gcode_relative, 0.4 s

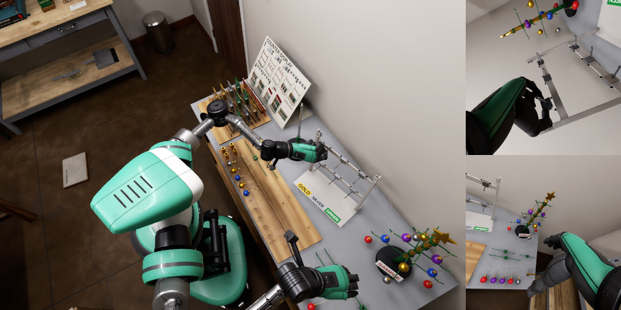R 507 -310 433, 0 0 -100, 100 0 0, 96, tips 15 -12 123, 21 106 124, 4 106 125, -13 107 122, -28 104 102. L 640 169 316, 79 54 -28, -57 82 -5, 9, tips 18 -29 107, 18 -63 109, 6 -45 63, -10 -43 56, -22 -42 51. Base. Camera 354 -392 1301, -5 51 -86, 98 -12 -13

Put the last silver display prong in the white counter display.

T2 G91 G1 X10.3 Y-2.9 Z1.5 A1.3 B0.6 C-1.6 S0.0
